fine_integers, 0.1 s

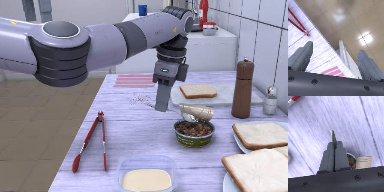R 526 -416 92, -9 15 -99, 86 50 0, 7. L 399 -59 302, 0 0 -100, 0 100 0, 94. Camera 63 -844 363, 64 68 -36, 72 -69 -3
52562,-41585,9175,-14888,-25926,-1292,671,39948,-5926,30208,-41,31413,-11,9400

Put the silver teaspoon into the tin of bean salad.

53001,-42519,8906,-14525,-25895,-1426,431,39945,-5943,30211,-40,31416,-17,9400
